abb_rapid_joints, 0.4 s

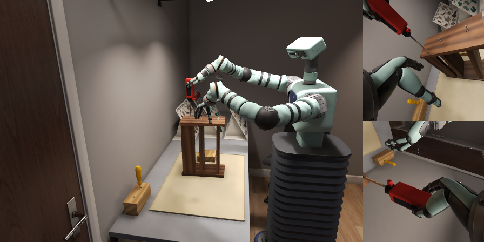R joints 101 27 -58 71 72 -69 -4, 628 60 570, 81 -21 -54, 26 97 1, 37, tips 13 14 104, 18 63 106, 4 64 105. L joints 71 65 -48 97 108 -77 29, 539 194 410, 4 -4 -100, -77 64 -5, 81, tips 12 11 103, 18 -87 105, 4 -90 106. Torso joints 369. Base. Camera 358 1479 821, 22 -93 -31, -98 -21 -4
T_ROB_R: MoveAbsJ [100.9,26.8,-57.9,70.7,72.2,-69.4,-4.0], vmax, fine, tool0;
T_ROB_R: g_MoveTo 36.9;
T_ROB_R: Set_thumb [12.7,14.0,104.3];
T_ROB_R: Set_index [17.9,63.0,105.7];
T_ROB_R: Set_middle [3.7,64.1,105.0];
T_ROB_L: MoveAbsJ [71.0,64.6,-48.1,96.6,108.4,-77.3,29.0], vmax, fine, tool0;
T_ROB_L: g_MoveTo 80.6;
T_ROB_L: Set_thumb [12.3,10.6,103.1];
T_ROB_L: Set_index [18.0,-87.5,104.8];
T_ROB_L: Set_middle [3.9,-89.7,105.6];
Set_torso [368.6];
Set_base [0.0,0.0,0.0];

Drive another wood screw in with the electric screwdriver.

T_ROB_R: MoveAbsJ [100.9,26.9,-57.9,70.9,72.3,-69.5,-4.1], vmax, fine, tool0;
T_ROB_R: g_MoveTo 22.1;
T_ROB_R: Set_thumb [12.4,33.0,100.3];
T_ROB_R: Set_index [17.3,50.1,103.1];
T_ROB_R: Set_middle [3.7,57.8,102.9];
T_ROB_L: MoveAbsJ [71.0,64.7,-48.1,96.6,108.4,-77.3,28.9], vmax, fine, tool0;
T_ROB_L: Set_thumb [12.4,10.9,103.5];
T_ROB_L: Set_index [18.0,-89.4,104.9];
T_ROB_L: Set_middle [3.9,-89.9,105.6];
Set_base [0.0,-0.2,0.0];
